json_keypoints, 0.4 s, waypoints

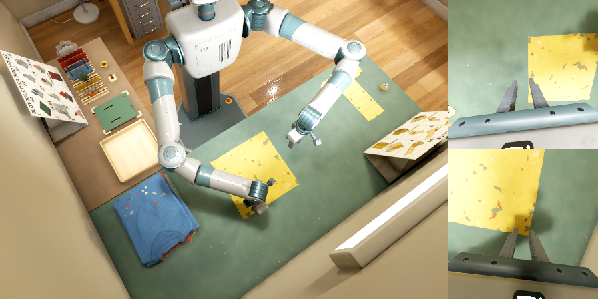R 743 -157 109, 0 0 -100, 100 7 0, 30. L 605 146 177, 0 0 -100, 15 -99 0, 32. Base. Camera 897 -388 1452, -31 18 -94, 48 88 1
{"right": {"points": [743.3, -156.1, 229.1, 718.2, -158.2, 109.1, 768.2, -154.8, 109.0]}, "left": {"points": [604.9, 146.0, 297.3, 609.3, 120.2, 177.3, 601.2, 171.8, 177.2]}, "base": [0.0, 0.0, 0.000]}

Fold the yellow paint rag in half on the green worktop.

{"right": {"points": [746.4, -160.6, 221.2, 721.3, -162.7, 101.2, 771.3, -159.3, 101.2]}, "left": {"points": [633.8, 138.2, 280.2, 645.8, 114.3, 160.2, 623.5, 162.9, 160.2]}, "base": [-0.1, -0.1, -0.001]}
